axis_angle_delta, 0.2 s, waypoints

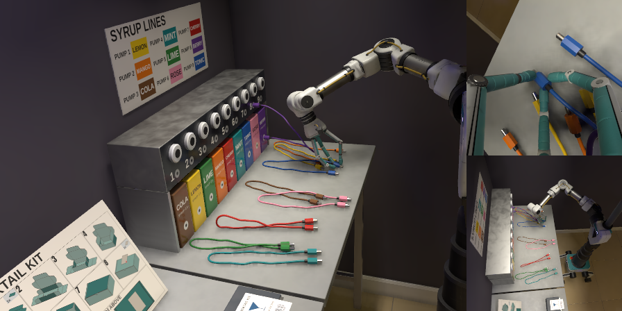R 478 -340 894, -47 -3 -88, 88 5 -47, 19, tips 0 -21 199, 11 6 199, -12 6 199. Base. Camera 143 1255 1681, 40 -82 -41, -91 -39 -10

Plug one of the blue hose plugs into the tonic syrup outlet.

position: 0.0 0.0 1.5; rotation: 0.63 -0.67 -0.39 0.1; gripper: 0.0; thumb: 0.0 1.0 -0.3; index: -1.2 -0.7 -0.4; middle: 1.2 -0.8 -0.4
base: 0.0 0.0 0.0
